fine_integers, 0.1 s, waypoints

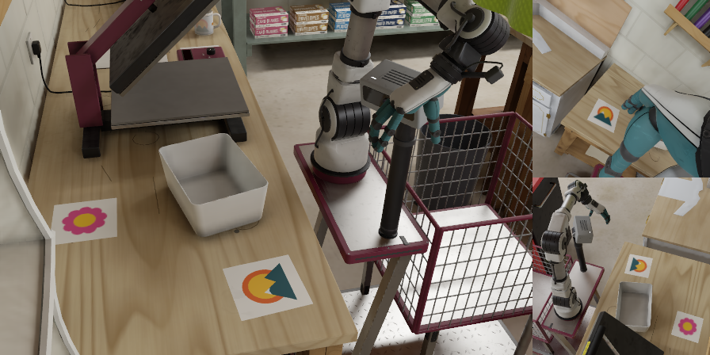R 322 361 359, 0 0 -100, 100 0 0, 96, tips 15 -12 123, 21 106 124, 4 106 125, -13 107 122. Camera 786 1201 925, -18 -80 -58, -98 21 1
32166,36109,35946,-22210,-22196,24,9600,1492,-1202,12307,2112,10562,12425,394,10631,12533,-1256,10666,12164

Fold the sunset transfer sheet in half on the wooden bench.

35113,37074,34457,-22204,-22214,14,9600,1492,-1200,12307,2112,10562,12425,393,10631,12533,-1256,10666,12164
